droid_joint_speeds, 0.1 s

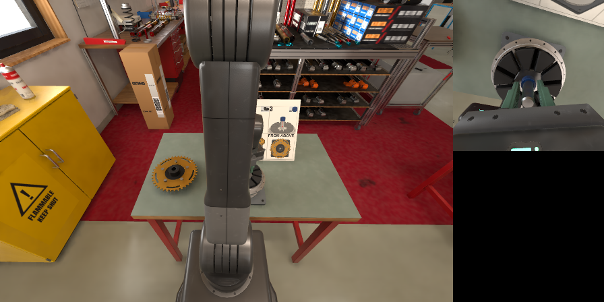R joints 2 22 117 0 41 -20, 374 -78 117, 0 0 -100, 30 -95 0, 33. Torso joints 449. Base. Head 0 45. Camera -88 0 693, 71 0 -71, 0 -100 0

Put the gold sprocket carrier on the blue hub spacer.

[0.00, -0.15, -0.05, 0.00, 0.20, 0.00, 0.70, 0.000, 0.000, 0.000, 0.00, 0.00, 0.00]
